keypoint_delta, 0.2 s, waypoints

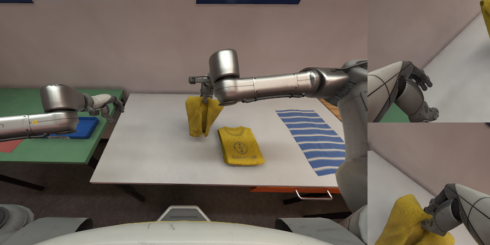R 96 375 450, 0 100 0, 1 0 100, 0, tips 16 39 135, 27 54 136, 8 55 137, -12 52 131. L -320 439 411, 2 100 8, -26 9 -96, 49, tips 13 -18 134, 25 -83 135, 7 -84 135, -11 -84 132. Base. Head 0 50. Camera 1463, 0 77 64, 100 0 0

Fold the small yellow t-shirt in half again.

R497500505t504532486i495484493m498487493r500500500 L500500500501500504499501496t500500500i500501500m500500500r500500500 B500500500
